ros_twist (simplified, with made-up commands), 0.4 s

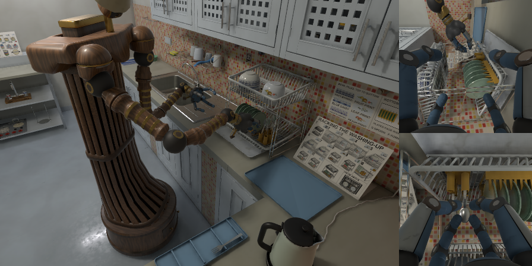R 817 202 161, 56 60 -56, -24 77 59, 29, tips 0 -24 179, 24 0 178, 0 24 179, -24 0 179. L 471 403 211, 84 -54 -10, -44 -56 -70, 129, tips 0 74 179, 74 0 179, 0 -75 179, -74 0 179. Base. Camera 798 -1179 980, -20 82 -54, 97 24 0

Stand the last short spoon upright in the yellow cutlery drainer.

right_twist: {linear: {x: 0.079, y: 0.080, z: -0.072}, angular: {x: -0.19, y: 0.26, z: 0.00}}
right_gripper: {position: 0.032}
right_thumb: {thumb_x: 0.000, thumb_y: -0.003, thumb_z: 0.000}
right_index: {index_x: 0.000, index_y: 0.000, index_z: 0.000}
right_middle: {middle_x: 0.000, middle_y: 0.000, middle_z: 0.000}
right_ring: {ring_x: 0.000, ring_y: 0.000, ring_z: 0.000}
left_twist: {linear: {x: 0.001, y: 0.003, z: -0.002}, angular: {x: 0.00, y: 0.00, z: 0.00}}
left_gripper: {position: 0.130}
left_thumb: {thumb_x: 0.000, thumb_y: 0.000, thumb_z: 0.000}
left_index: {index_x: 0.000, index_y: 0.000, index_z: 0.000}
left_middle: {middle_x: 0.000, middle_y: 0.000, middle_z: 0.000}
left_ring: {ring_x: 0.000, ring_y: 0.000, ring_z: 0.000}
cmd_vel: {linear: {x: 0.000, y: 0.000}, angular: {z: 0.000}}
